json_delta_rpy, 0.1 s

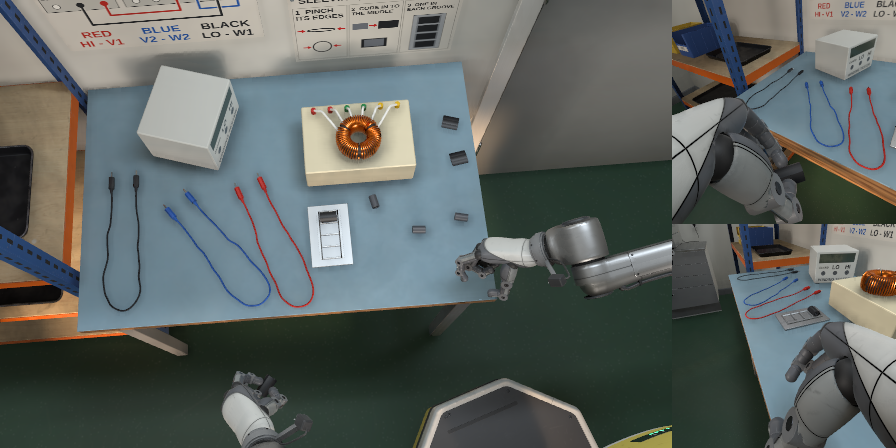R 458 21 91, -34 47 -82, 81 59 0, 27, tips 15 21 122, 17 81 123, 7 47 80, -11 43 71. L 430 472 165, 26 -37 -89, -81 -58 0, 6, tips 17 -35 123, 18 -66 124, 7 -47 79, -11 -44 71. Base. Camera 305 360 1382, 28 -9 -95, -38 -93 -2

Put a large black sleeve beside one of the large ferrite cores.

{"left": {"grip": 0.04}, "base": {"forward": -2.7, "left": -13.4, "turn_left": 2.4}}
